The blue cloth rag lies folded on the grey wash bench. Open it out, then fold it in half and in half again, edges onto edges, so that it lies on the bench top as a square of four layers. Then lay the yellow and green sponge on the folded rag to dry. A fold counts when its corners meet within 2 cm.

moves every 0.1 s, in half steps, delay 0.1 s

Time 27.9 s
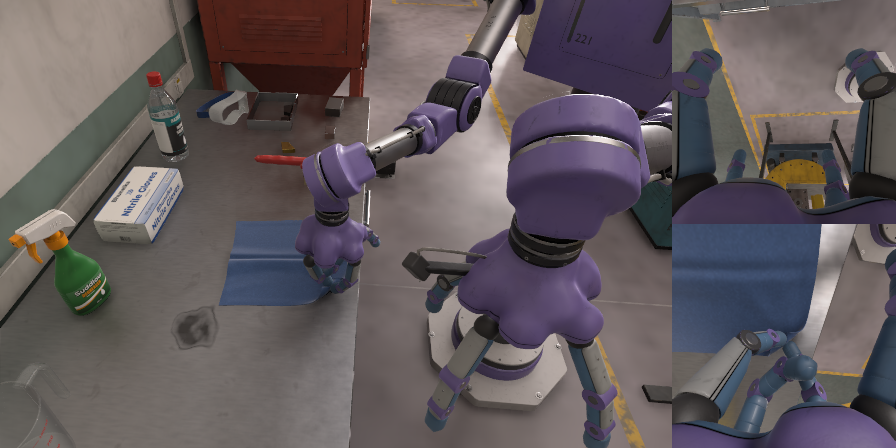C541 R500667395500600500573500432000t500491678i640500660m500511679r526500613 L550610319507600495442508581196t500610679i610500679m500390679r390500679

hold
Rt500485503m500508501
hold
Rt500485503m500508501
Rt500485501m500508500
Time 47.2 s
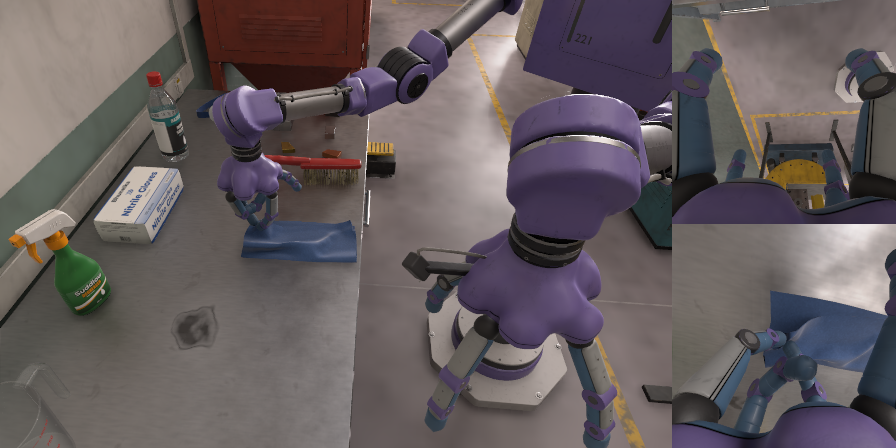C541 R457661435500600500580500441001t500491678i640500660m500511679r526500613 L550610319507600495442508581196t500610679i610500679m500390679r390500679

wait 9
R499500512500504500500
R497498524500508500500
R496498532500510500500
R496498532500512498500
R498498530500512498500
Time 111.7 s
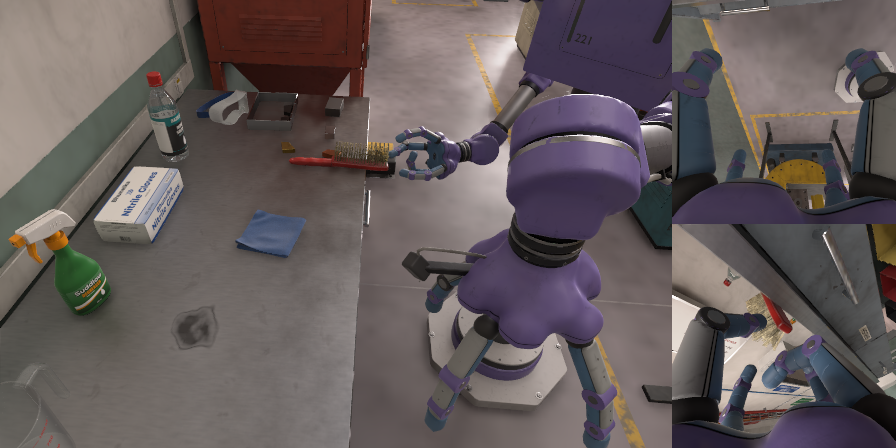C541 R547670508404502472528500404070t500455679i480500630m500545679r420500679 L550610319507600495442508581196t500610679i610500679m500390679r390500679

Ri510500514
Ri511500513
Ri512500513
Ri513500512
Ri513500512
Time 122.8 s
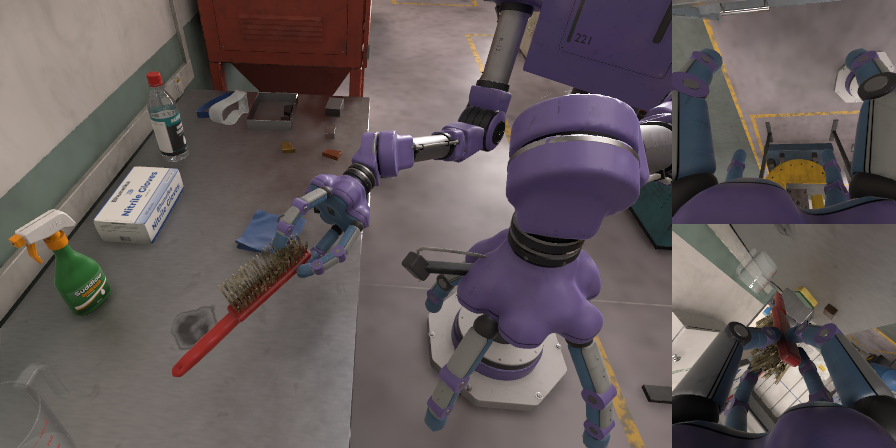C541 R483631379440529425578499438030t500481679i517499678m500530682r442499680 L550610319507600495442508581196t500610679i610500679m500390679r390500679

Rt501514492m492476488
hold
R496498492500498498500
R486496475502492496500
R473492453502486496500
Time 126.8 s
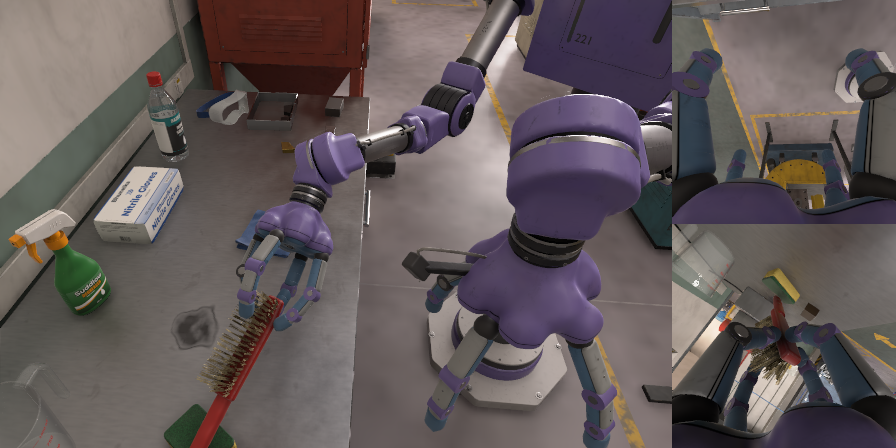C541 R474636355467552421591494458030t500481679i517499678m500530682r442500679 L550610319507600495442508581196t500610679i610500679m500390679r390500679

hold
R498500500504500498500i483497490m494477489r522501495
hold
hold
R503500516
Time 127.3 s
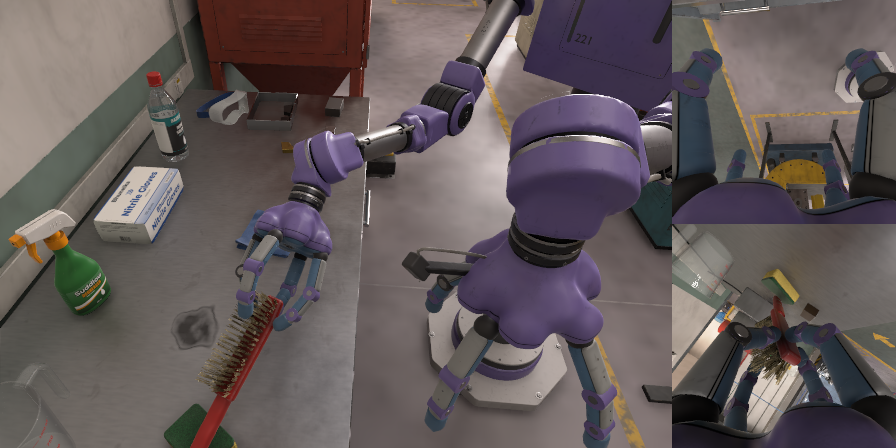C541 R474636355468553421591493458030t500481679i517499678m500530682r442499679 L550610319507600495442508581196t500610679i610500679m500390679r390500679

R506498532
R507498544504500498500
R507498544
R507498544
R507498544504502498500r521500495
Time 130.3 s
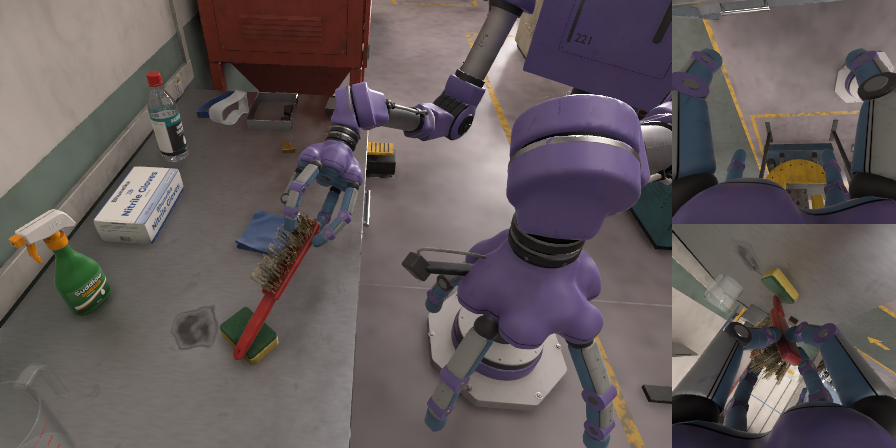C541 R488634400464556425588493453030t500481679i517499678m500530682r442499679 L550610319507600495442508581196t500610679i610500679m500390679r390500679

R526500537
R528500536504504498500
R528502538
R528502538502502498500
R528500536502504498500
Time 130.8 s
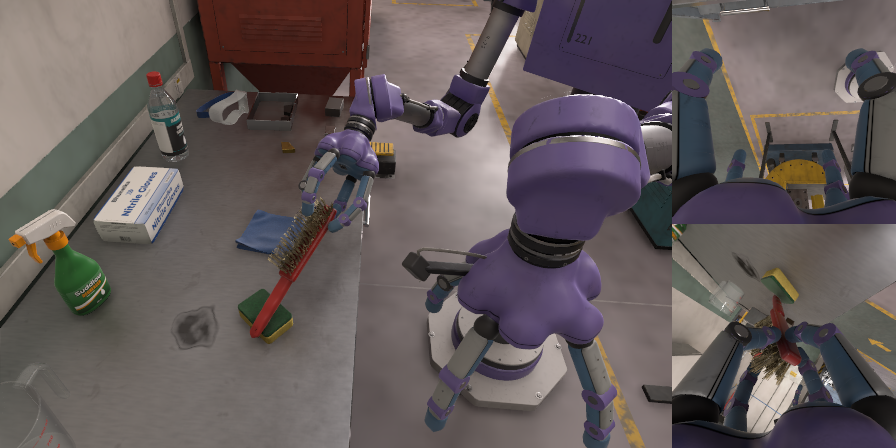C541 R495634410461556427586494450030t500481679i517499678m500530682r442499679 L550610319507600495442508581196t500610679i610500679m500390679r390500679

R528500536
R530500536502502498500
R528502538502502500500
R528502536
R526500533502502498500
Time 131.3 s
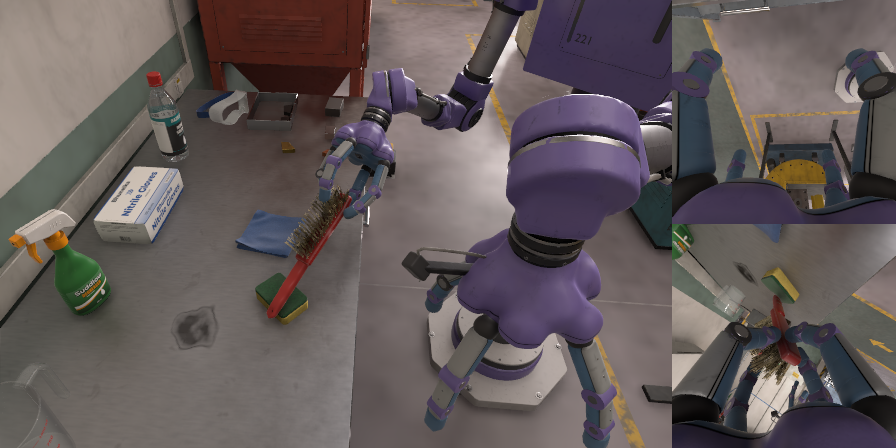C541 R503634420459555428585494447030t500481679i517499678m500530682r442499679 L550610319507600495442508581196t500610679i610500679m500390679r390500679

R522498527502502498500
R515488515500502500500
R510476505496502502500
R508464502494504504500t500515492i485498491m495480490r518501496
R510456501492504506500t500512494i488498494m495482492r516502497
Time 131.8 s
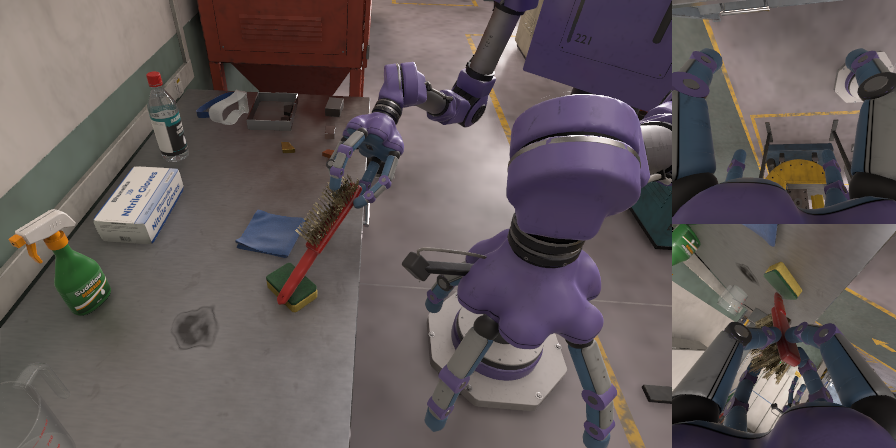C541 R508631425457554427584494446030t500481679i517499678m500530682r442498680 L550610319507600495442508581196t500610679i610500679m500390679r390500679

R510462501492504506500t500513493i487497493m495480491r517502496
R506472502492502504500t500512494i488497494m495481492
R504484500t500513493i486497492m496479491r518502496
R502494500496500502500t500514492i484497491m496477489r520502495
Rt500516491i483497489m495475488r522502494
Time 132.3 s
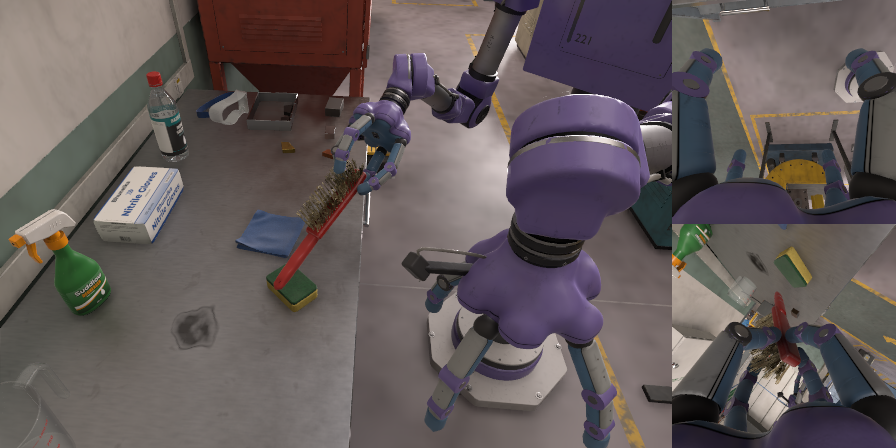C541 R509624425453548426583494444030t500481679i517499678m500531682r442498680 L550610319507600495442508581196t500610679i610500679m500390679r390500679

R500500500r522503494
Ri483497490
R500500506498500506500
R501502520501500514500
R500504534505498522500
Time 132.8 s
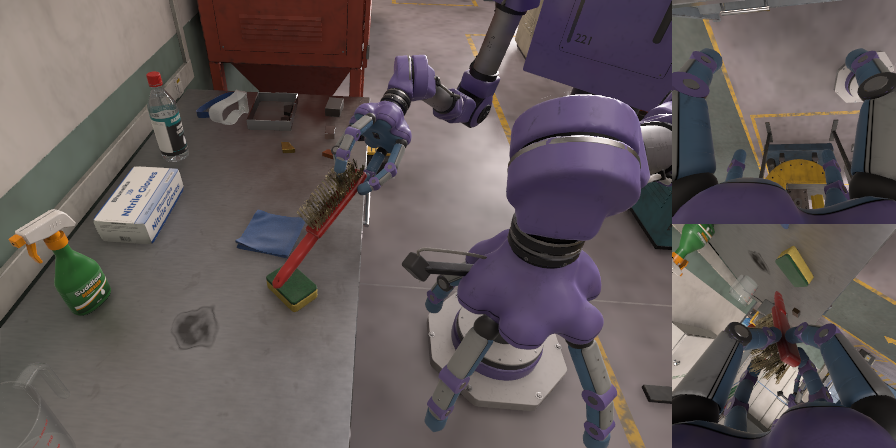C541 R509624426452547426583496444030t500482678i517499678m500531682r442499680 L550610319507600495442508581196t500610679i610500679m500390679r390500679

R501506546510498529500
R501506554512498535500
R503506554512498535500
R503508552514498535500
R503508550516500535500
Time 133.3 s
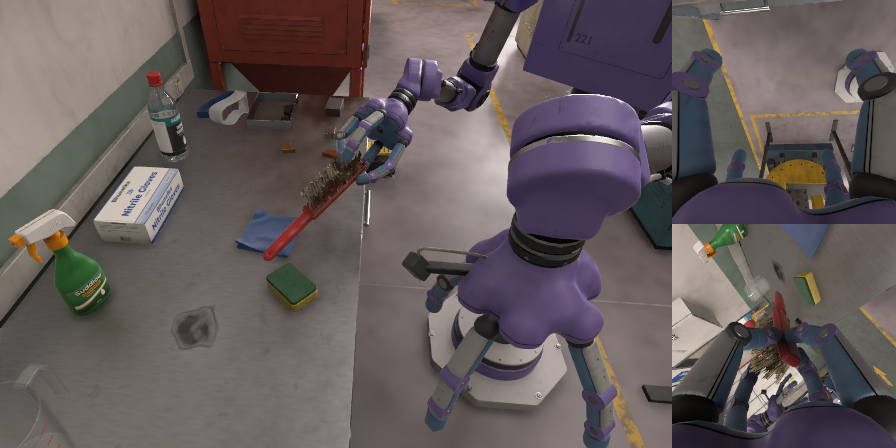C541 R509626438442540429581525447030t500482678i517499678m500531682r442499680 L550610319507600495442508581196t500610679i610500679m500390679r390500679

R503508550516500535500
R503508548516500535500
R503510548518502533500
R505508546520502533500
R505508544520502533500
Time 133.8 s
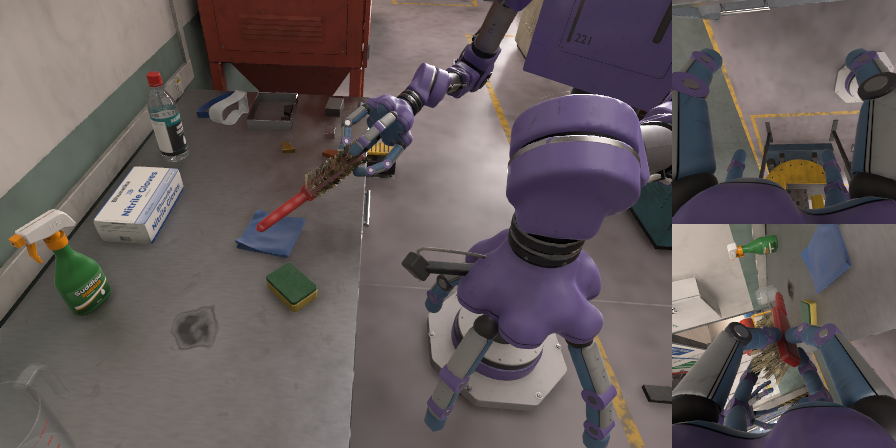C541 R510628451431532436569557454030t500482678i517499678m500531682r442499680 L550610319507600495442508581196t500610679i610500679m500390679r390500679

R504510542520502531500
R506510542522504531500
R506510542524504531500i484497491m496475488r522504494
R506510540524504529500
R506510538524504529500
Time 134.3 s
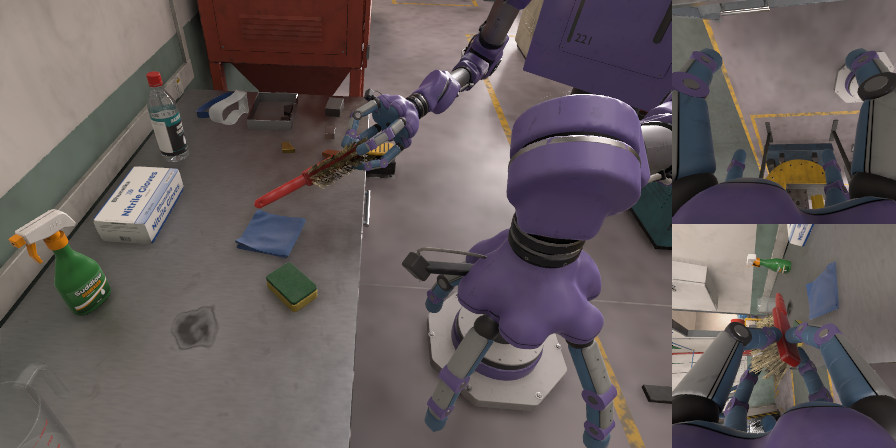C541 R511630463422525443549581469030t500481678i517499678m500531682r442500680 L550610319507600495442508581196t500610679i610500679m500390679r390500679

R506510536524504529500
R506512536526506527500r522501494
R506512536526506527500
R508512536528506526500
R508512534527504524500
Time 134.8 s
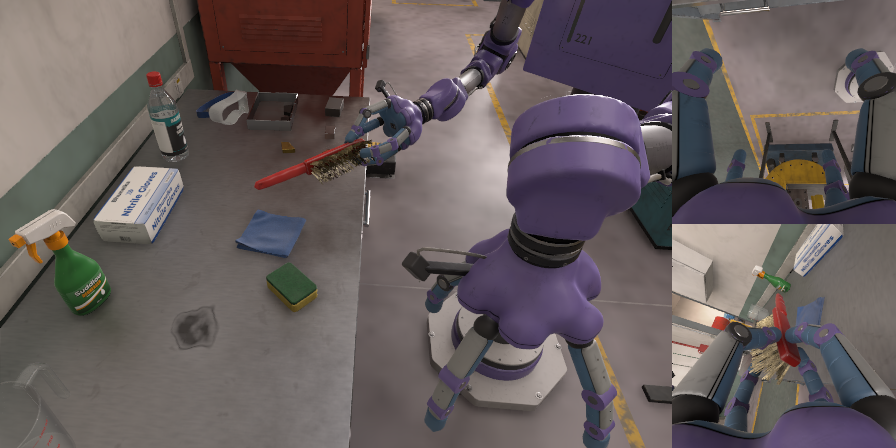C541 R513633473414518451527596489030t500481679i517499678m500531682r442500680 L550610319507600495442508581196t500610679i610500679m500390679r390500679

R508510532527506524500
R508510530527506524500
R510512529529506522500
R510512529529506522500r522500494
R510514529529506520500
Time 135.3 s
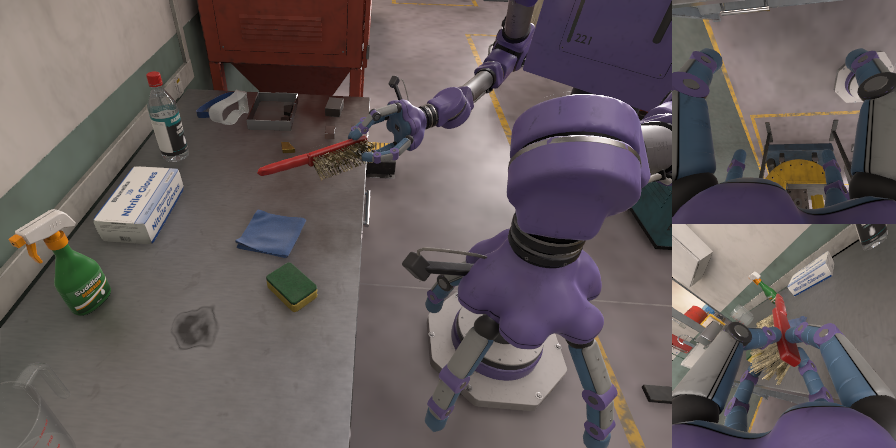C541 R515636481409513460507599516030t500481679i517499678m500531682r442500680 L550610319507600495442508581196t500610679i610500679m500390679r390500679

R510512527529506520500
R510512525531508520500
R510514525531508520500
R511514523531508518500
R511514523533506516500
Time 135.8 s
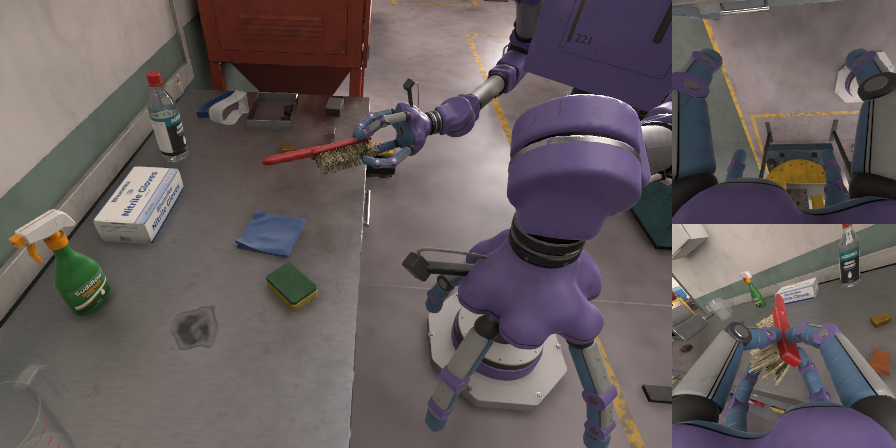C541 R518640489405507468492590543030t500481679i517499678m500531682r442499680 L550610319507600495442508581196t500610679i610500679m500390679r390500679

R511514523533506516500
R511512523533508516500
R511514521533508516500
R513514519533508516500
R511514519533506514500
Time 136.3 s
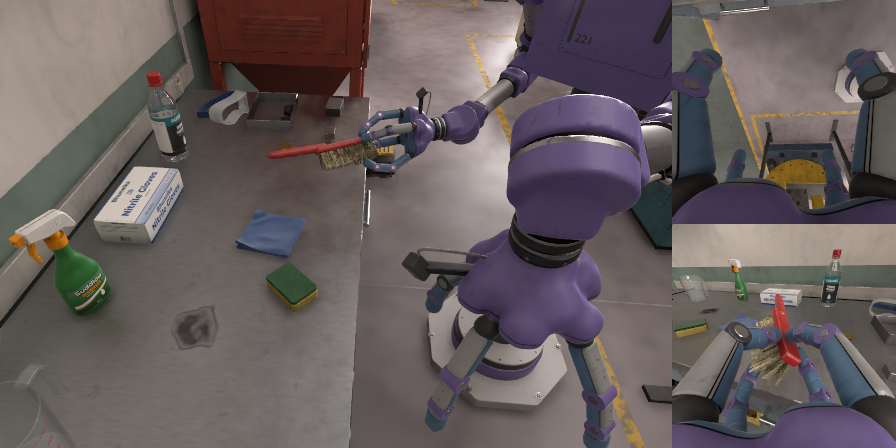C541 R521643495403503476485570570030t500481679i517499678m500531682r442499680 L550610319507600495442508581196t500610679i610500679m500390679r390500679

R513516519533508512500
R513516517535508512500
R515514517535508512500
R515516517535506512500
R515516515535506510500i485498491r522503494
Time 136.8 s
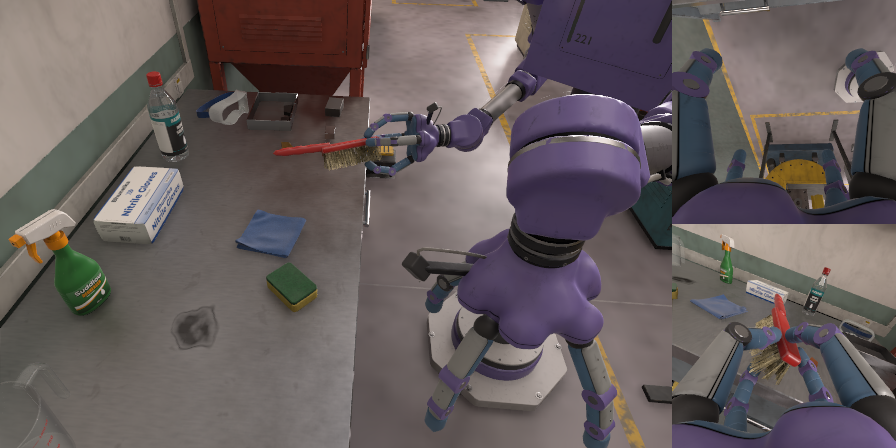C541 R525648500401500483485543589030t500481679i517499678m500531682r442499680 L550610319507600495442508581196t500610679i610500679m500390679r390500679

R513516513535506510500
R515516513535506510500
R517516513537506508500
R515516511532506506500
R511512509524504507500
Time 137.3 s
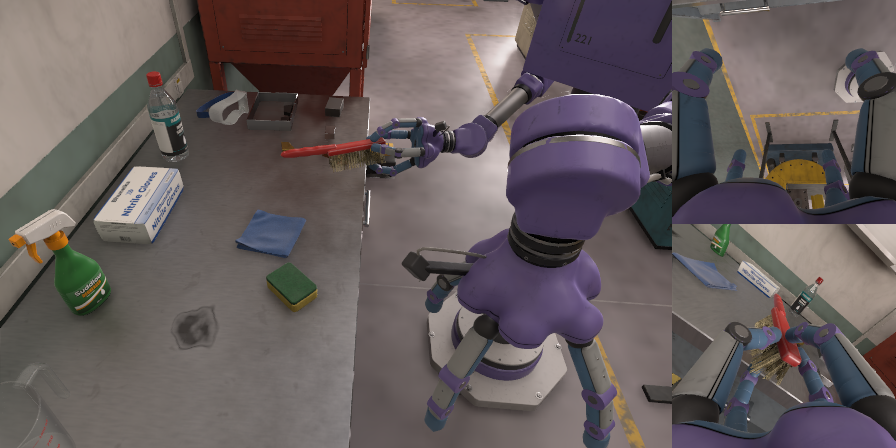C541 R529652504401498488488510599030t500481679i517499678m500531682r442500680 L550610319507600495442508581196t500610679i610500679m500390679r390500679

R506508506514502503500
R504502502506500502500
R500498500502500502500
hold
R500500500
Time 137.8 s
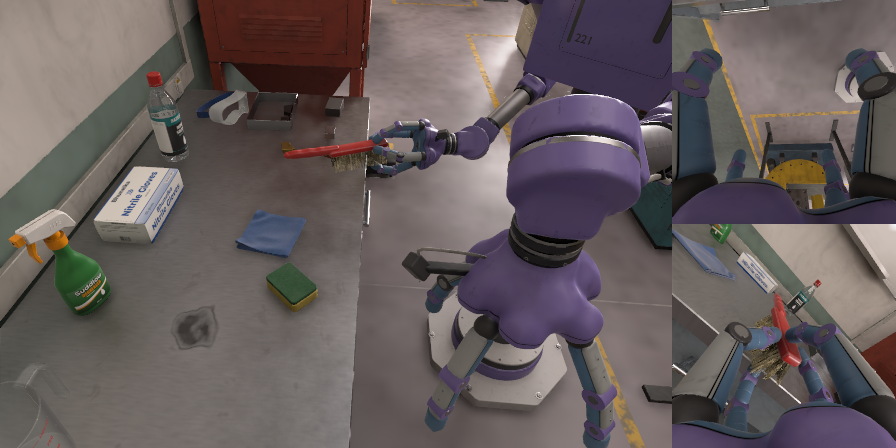C541 R531653505401497489489500599030t500481679i517499678m500531682r442500679 L550610319507600495442508581196t500610679i610500679m500390679r390500679

hold
R500502500
R498512500
R496524498498502504500r522501495
R498526498
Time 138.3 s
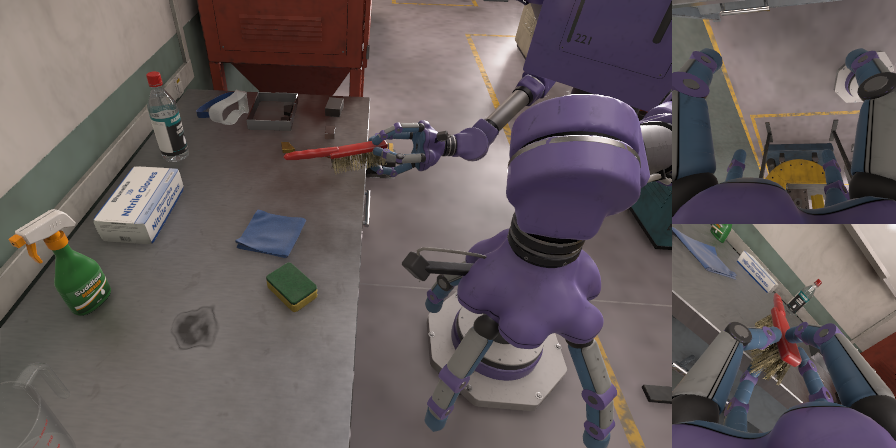C541 R530655505401497489489500599030t500481679i517499678m500531682r442500679 L550610319507600495442508581196t500610679i610500679m500390679r390500679

R498520498500500504500
R500516500
R500512500
R500508500
hold
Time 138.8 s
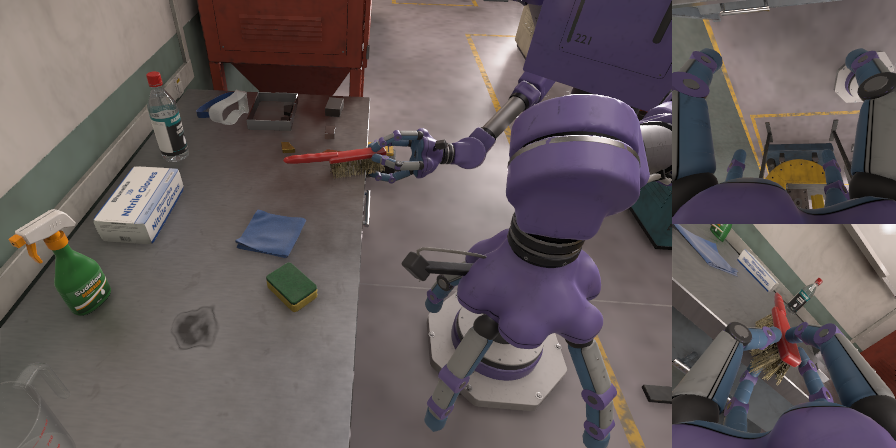C541 R530660504401494490490500599030t500481678i517499678m500531682r442499680 L550610319507600495442508581196t500610679i610500679m500390679r390500679

hold
hold
Rt500513493i490498495m495480491r517502496
Rt500510495i492498496m496482492r514502497
Rt500508496i494498497m497484493r512502497
Rt500507497i495498498m498486494r510502498
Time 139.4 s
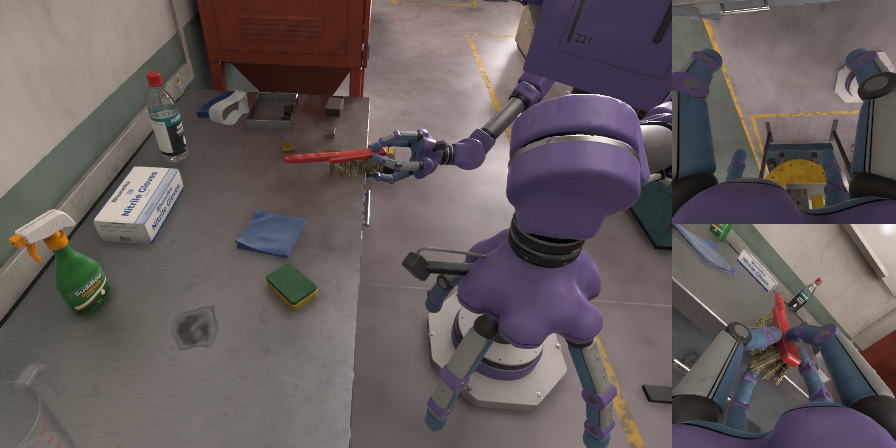C541 R530660504401494490490500599030t500481679i517499678m500531682r442499680 L550610319507600495442508581196t500610679i610500679m500390679r390500679

Rt500506497i496498498m498487495r509502498
Ri497499498m498488495
Rt500505497r508501498
Rt500501500i501500500m500501500r497500500
hold
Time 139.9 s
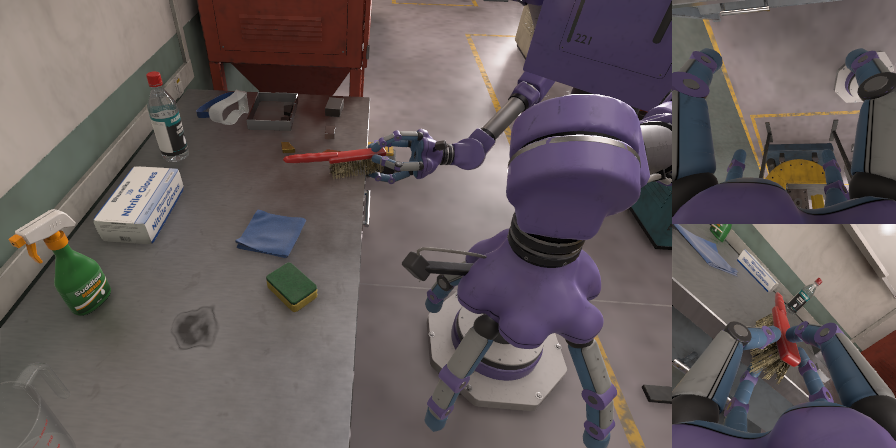C541 R530660504401494490490500599031t500480679i518499678m500531682r441500680 L550610319507600495442508581196t500610679i610500679m500390679r390500679

Rt500501500i501500500m500501500r497499500
Ri501500500m500501500r497499500
Rm501501500r497500500
Ri501500500m501501500
Ri501500500m501501500r497501500
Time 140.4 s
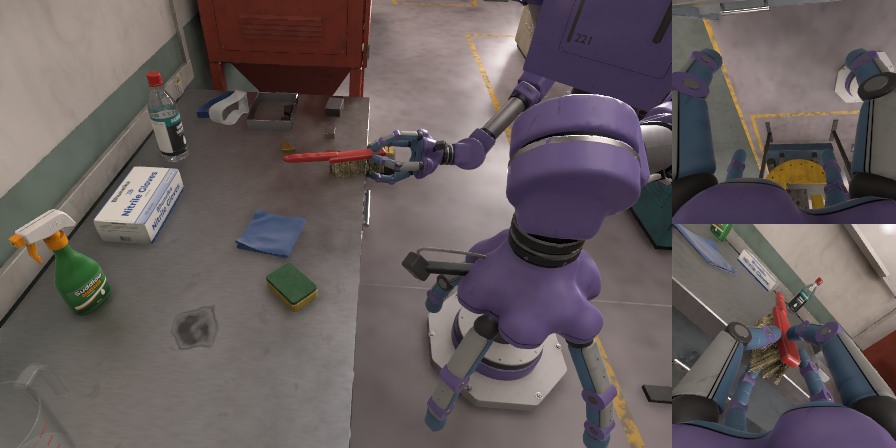C541 R530660504401494490490500599035t500480679i519499678m500534683r437499680 L550610319507600495442508581196t500610679i610500679m500390679r390500679

R500500500500500498500r497500500
Ri501500500m500501500
Ri501500500r497500500
Rr497500500
Ri501500500m500501500r497500500
Ri501500500r497500500
Rt500499500i501501500
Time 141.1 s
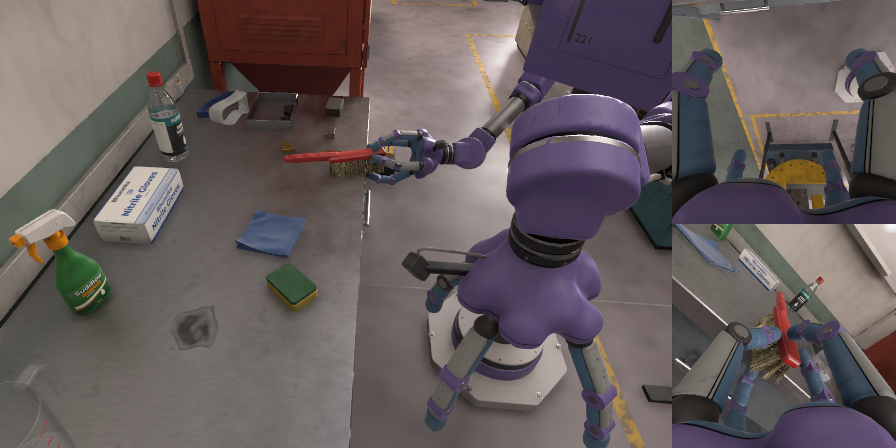C541 R530660504401495490490501599036t500480679i521499678m500536683r431500680 L550610319507600495442508581196t500610679i610500679m500390679r390500679

Ri501501500m500501500
Rr499500500
Rt500499500i501500500r499500500
Ri501500500m500501500
Rt500499500r499500500
Rt500499500i501500500
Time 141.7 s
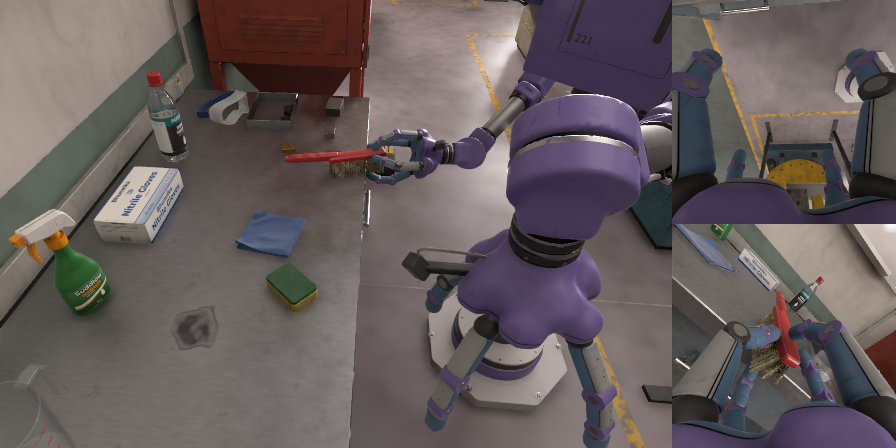C541 R530660504401495490490501599039t500479679i522500678m500537683r429500680 L550610319507600495442508581196t500610679i610500679m500390679r390500679

Ri501500500m500501500r499500500
Rt500499500
Ri501500500
Rt500499500i501500500m500501500r499500500
hold
Rt500499500i501500500
Ri501500500m500501500
R506500502500498500500t500488499i509500500m500507498r497500499
R520500505500494498500i510500500
R531500508502490496500i508500501m500504498
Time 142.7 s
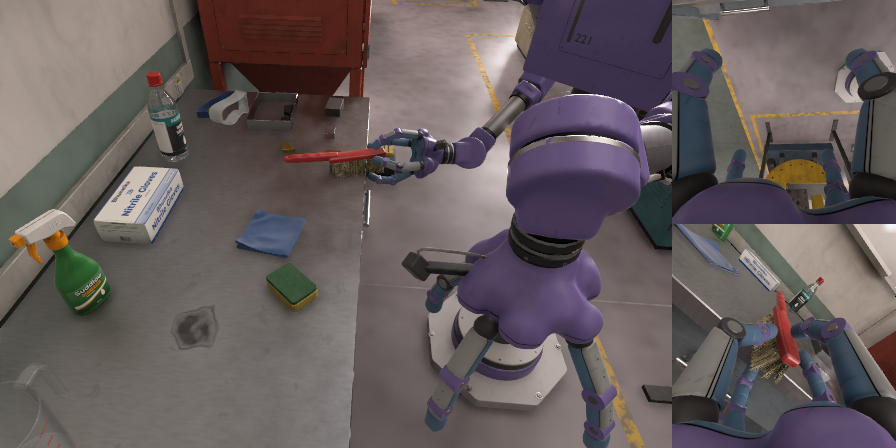C541 R531660504401495488488501599052t500470679i528500678m500542682r427500679 L550610319507600495442508581196t500610679i610500679m500390679r390500679

R533500510502486496500i504500501m500499498
R533500510502486496500
R533500512500486494500
R531500514502488494500
R525500519502488494500
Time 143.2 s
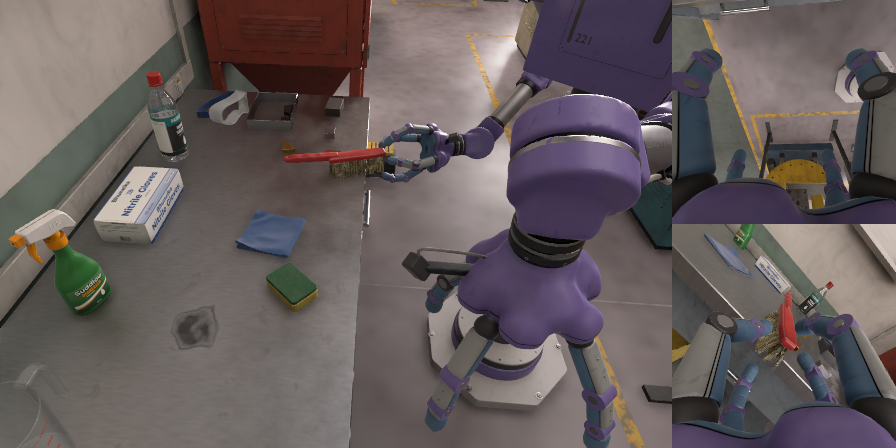C541 R540660507403500477477501597058t500465678i534500679m500542679r425500679 L550610319507600495442508581196t500610679i610500679m500390679r390500679

R517500517502492496500
hold
R500500502
hold
hold
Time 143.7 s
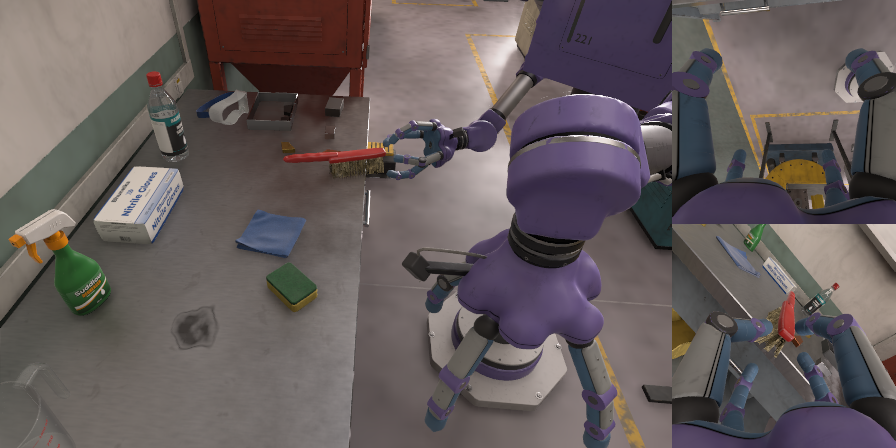C541 R543660509404503473473500596058t500465678i534500679m500542679r425500679 L550610319507600495442508581196t500610679i610500679m500390679r390500679

Rt500510500i496500500m500491500r515500500
Rt500511502m500492501r509500503
Rt500511502m500492501r507500503
Rt500511501i498500500m500492501r508500503
Rt500512499m500492501r508500503
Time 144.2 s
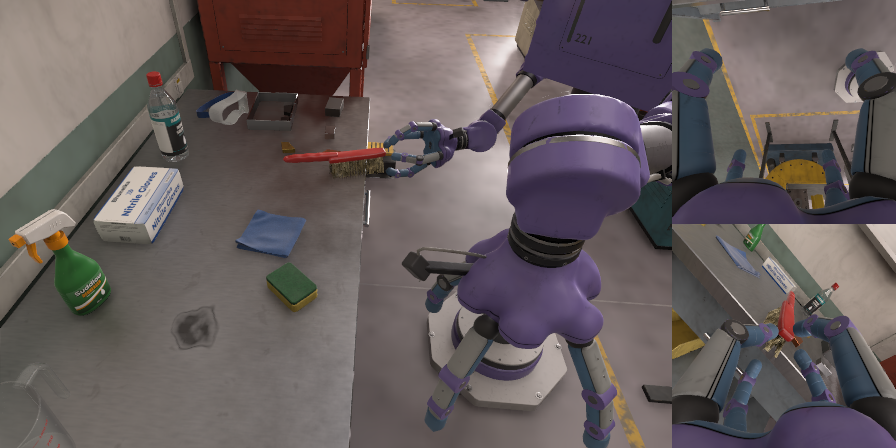C541 R543660509404503473473500596038t500477680i530500679m500534680r435500682 L550610319507600495442508581196t500610679i610500679m500390679r390500679

Rm500492500r508500502
Rm500492500r508500502
Rm500492500r511500501
Rm500492500r512500500
Rm500491499r513500499
